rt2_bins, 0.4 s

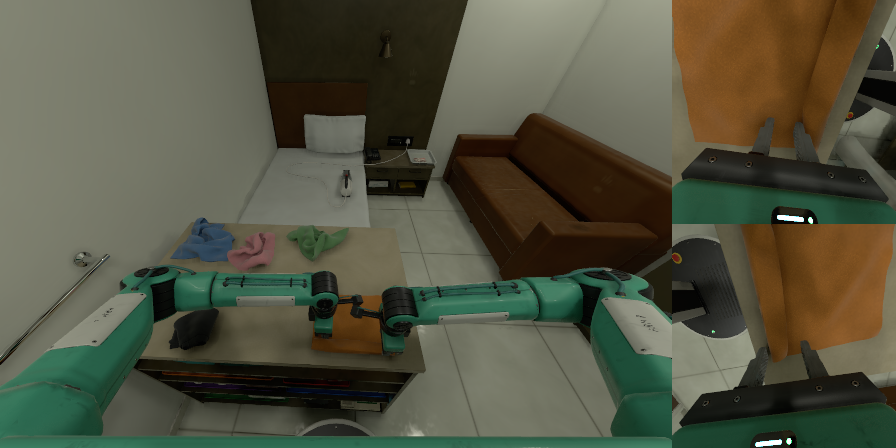R 386 -139 848, 3 0 -100, 100 -4 3, 48. L 430 32 815, -6 1 -100, -100 5 6, 29. Base. Head 0 42. Camera 138 -1 1521, 74 0 -67, 0 -100 0

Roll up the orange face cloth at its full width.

0 128 128 128 128 128 128 143 124 128 128 128 126 128 168 128 128 128 128 128
